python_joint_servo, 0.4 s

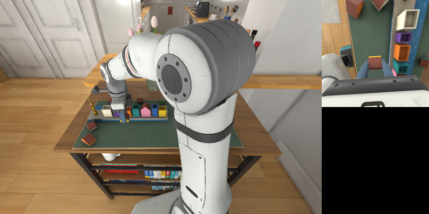R joints -23 8 110 1 61 -56, 463 177 108, 0 1 -100, 98 -19 0, 36. Torso joints 455. Base. Head -15 42. Camera 4 128 553, 72 -19 -67, -26 -97 0
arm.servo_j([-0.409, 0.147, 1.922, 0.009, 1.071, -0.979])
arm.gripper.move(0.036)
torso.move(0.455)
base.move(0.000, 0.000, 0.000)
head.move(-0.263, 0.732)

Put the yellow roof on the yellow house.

arm.servo_j([-0.182, 0.112, 1.898, -0.002, 1.129, -1.162])
arm.gripper.move(0.028)
